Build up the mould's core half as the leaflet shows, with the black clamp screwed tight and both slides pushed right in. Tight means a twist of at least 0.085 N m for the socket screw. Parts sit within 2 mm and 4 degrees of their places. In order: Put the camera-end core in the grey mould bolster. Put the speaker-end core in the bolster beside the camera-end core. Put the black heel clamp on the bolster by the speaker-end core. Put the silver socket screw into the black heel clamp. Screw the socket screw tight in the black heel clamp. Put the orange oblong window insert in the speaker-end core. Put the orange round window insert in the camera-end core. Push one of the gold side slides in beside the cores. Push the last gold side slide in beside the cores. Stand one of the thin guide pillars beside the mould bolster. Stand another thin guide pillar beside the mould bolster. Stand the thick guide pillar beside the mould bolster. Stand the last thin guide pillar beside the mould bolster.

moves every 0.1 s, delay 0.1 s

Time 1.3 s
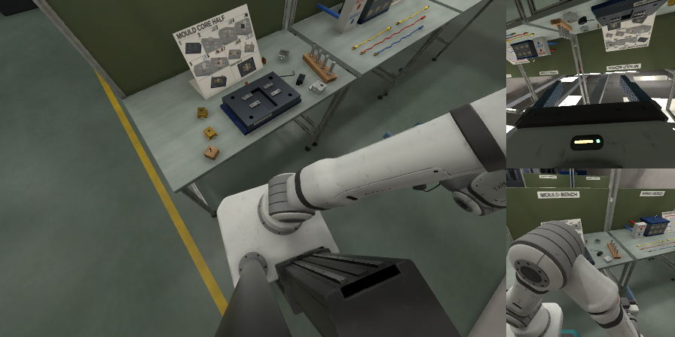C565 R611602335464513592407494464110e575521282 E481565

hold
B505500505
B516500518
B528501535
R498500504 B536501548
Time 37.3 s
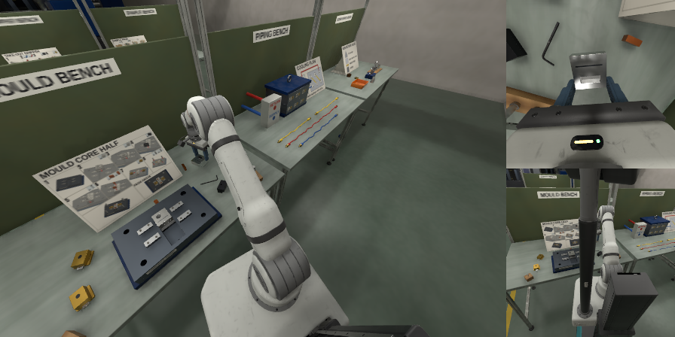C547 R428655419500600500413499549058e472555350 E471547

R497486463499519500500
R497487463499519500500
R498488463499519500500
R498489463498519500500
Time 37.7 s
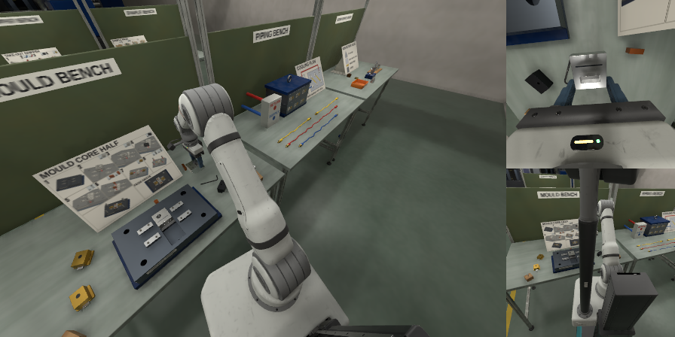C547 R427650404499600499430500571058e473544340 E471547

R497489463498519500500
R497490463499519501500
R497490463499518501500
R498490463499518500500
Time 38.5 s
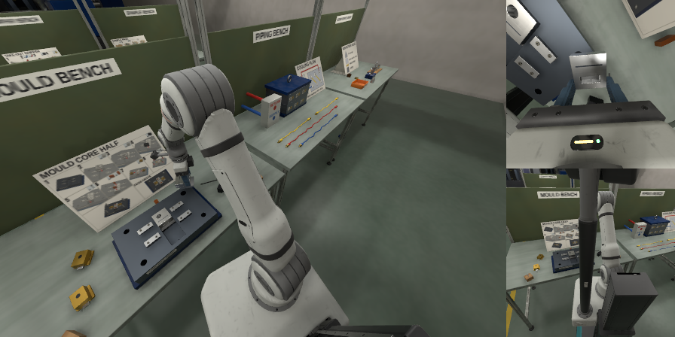C547 R425645373499600498479502598058e476530322 E471547

R498493463499519501500
R497494463499519501500
R497494464499519500500
R497494464499519500500
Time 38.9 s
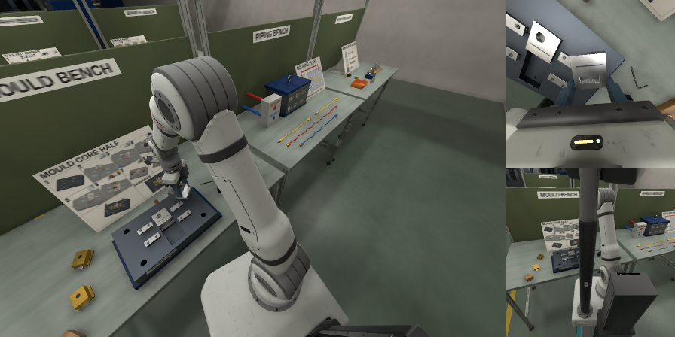C547 R423644357498600498507503600058e478526313 E471547

R497495463499518500500
R498496463499518500500
R497497464499519500500
R497498464499519501500
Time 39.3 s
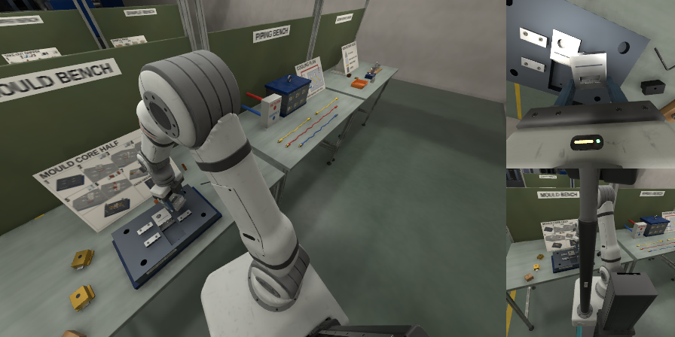C547 R422643342498600497534503594058e480522306 E471547

R497499463499519501500
R498502464499519500500
R498505466499518500500
R498509473499514500500
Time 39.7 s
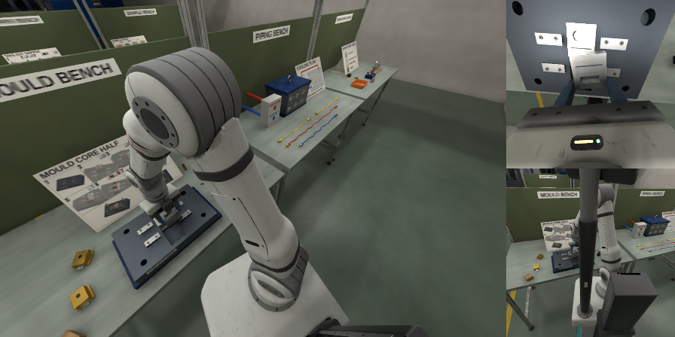C547 R421645326497600496559505581058e481520299 E471547

R499511481499510500500
R500507491
R500500497
hold
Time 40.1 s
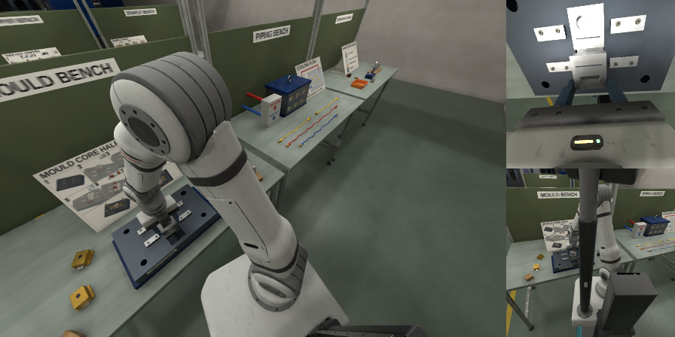C547 R421650320497600495568505573058e478521297 E471547

R500497500501500501500
hold
hold
hold
R501503500501500501500
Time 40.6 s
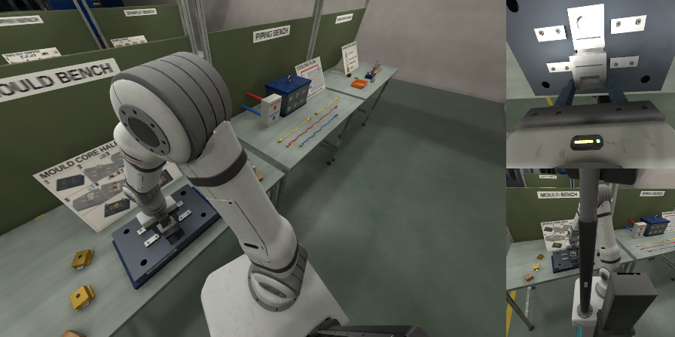C547 R420650320497600496568505573058e478521297 E471547

R501509501502500502500
R501508501
R500503500
R501500501
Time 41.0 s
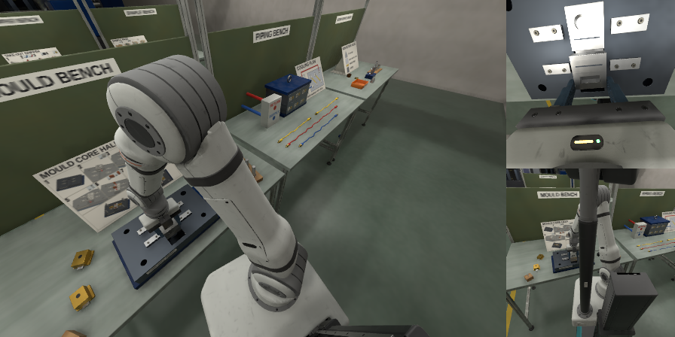C547 R421653320495600497568505573058e476522298 E471547

R502499501
R502499501
R501500501
R501500501
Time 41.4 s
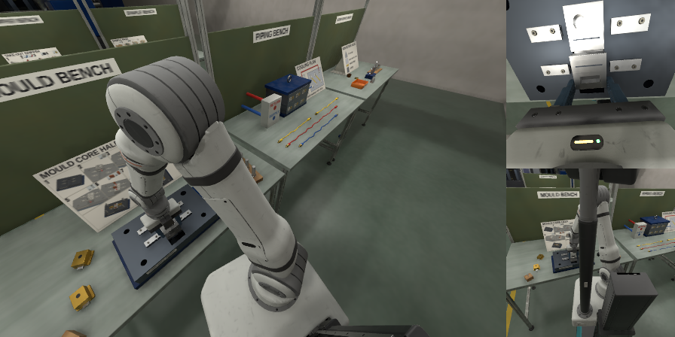C547 R421655320495600497568506573058e475522298 E471547

hold
hold
hold
R501498500502500499500
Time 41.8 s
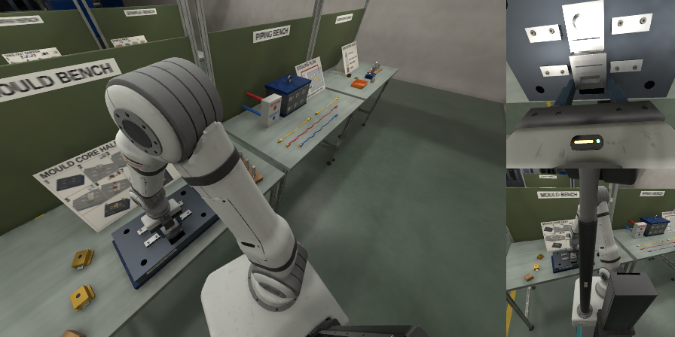C547 R421655320495600497568506573058e475523299 E471547

R501499500503500498500
R500500500503500498500
R500501500503500498500
R499504501
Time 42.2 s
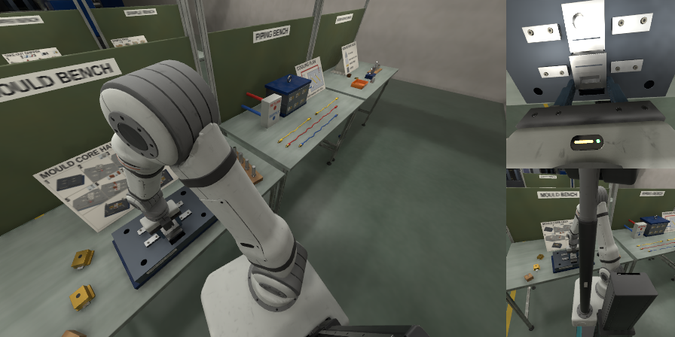C547 R421656320498600500568501573058e473523298 E471547

R498506502
R497505503
R498501502501500500500
R498499502
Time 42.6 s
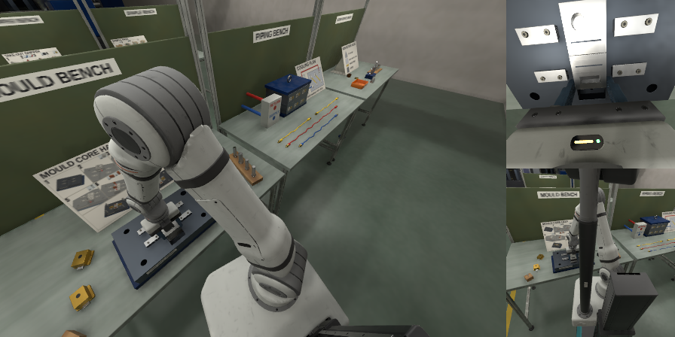C547 R420660321499600501568500573058e470525299 E471547

R498499502
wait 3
R499498501
hold
hold
R499501501500500500510
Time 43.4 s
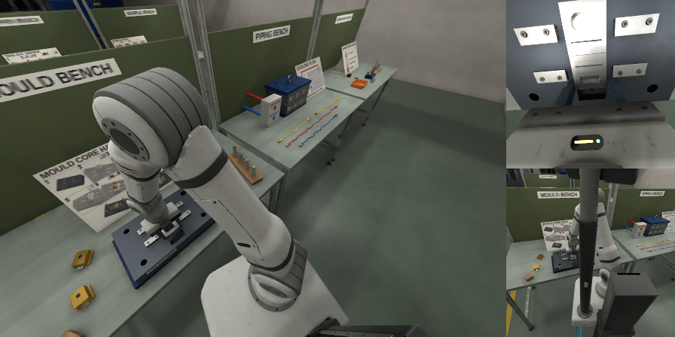C547 R420660320499600501568500573058e469525299 E471547

R499501501500500500508
hold
hold
hold
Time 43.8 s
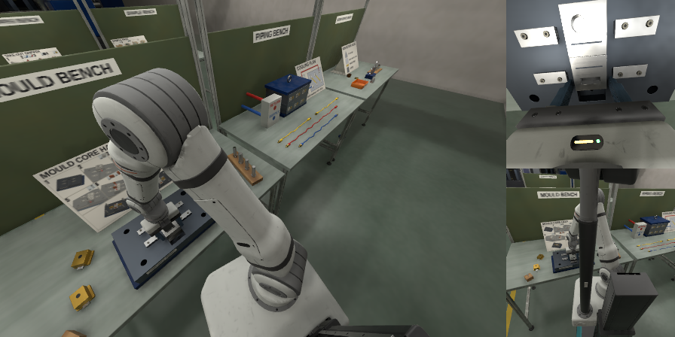C547 R420660321499600501568500573066e469526299 E471547

hold
hold
hold
R501489501500500501500
R503480505501499502500
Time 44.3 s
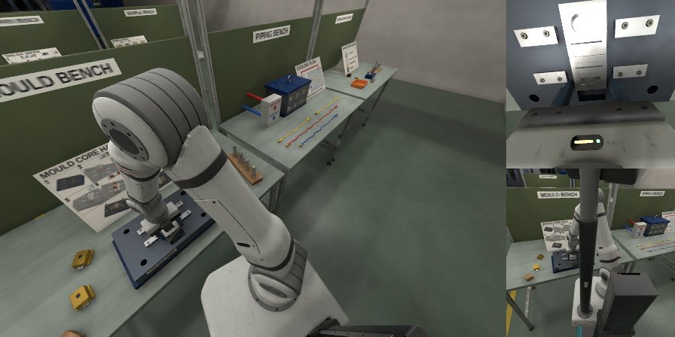C547 R420660321499600501568500574066e469526299 E471547

R509477517504496507500
R515481529507493511500
R520487538509492512500
R522492542511491511500
